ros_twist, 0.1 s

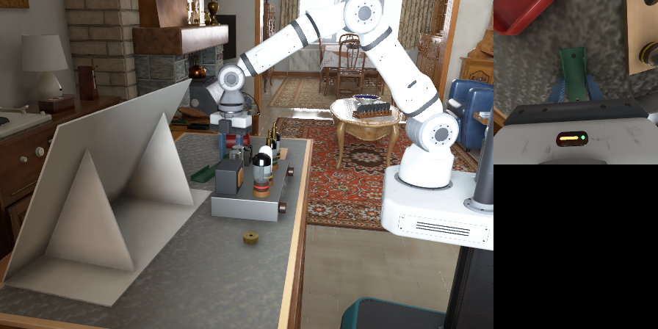R 600 227 954, 1 1 -100, -99 11 -1, 39. Camera 201 1258 1333, 30 -89 -34, -95 -32 0

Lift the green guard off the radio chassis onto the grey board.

twist: {linear: {x: 0.000, y: 0.000, z: 0.000}, angular: {x: 0.00, y: 0.00, z: 0.00}}
gripper: {position: 0.056}
